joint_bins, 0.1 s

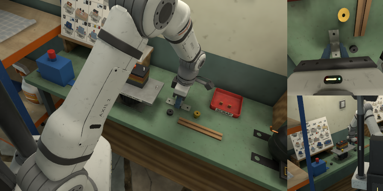R joints -44 34 105 0 41 -107, 442 363 19, 0 0 -100, -49 -87 0, 29. Torso joints 455. Base. Camera 206 -188 648, 11 68 -72, 99 -8 8

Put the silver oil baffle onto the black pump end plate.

128 123 126 128 135 128 47 128 128 128 128
